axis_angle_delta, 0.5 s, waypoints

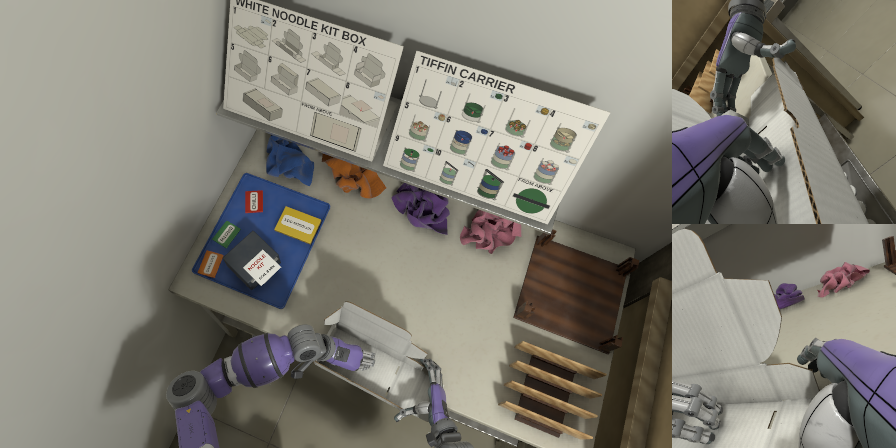R 507 -27 837, -3 82 -57, 100 4 0, 96, tips 15 -37 106, 21 130 107, 4 131 108, -12 131 104. L 498 144 815, 24 2 -97, -19 98 -2, 96, tips 15 11 122, 21 -100 126, 4 -104 125, -13 -104 122. Base. Camera 276 47 2332, 33 20 -92, 50 -86 -1

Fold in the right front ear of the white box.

right position: 0.1 0.0 -0.2; rotation: -0.99 -0.12 -0.04 0.4; thumb: 0.0 0.0 0.0; index: 0.0 0.0 0.1; middle: 0.0 0.0 0.0; ring: 0.0 0.0 0.0
left position: -0.4 0.1 -1.5; rotation: 0.59 0.68 -0.43 1.5; gripper: 4.5; thumb: 0.1 -3.6 0.3; index: -0.1 1.8 0.3; middle: 0.0 1.1 0.1; ring: 0.0 -0.1 0.0
base: 0.0 0.0 0.0
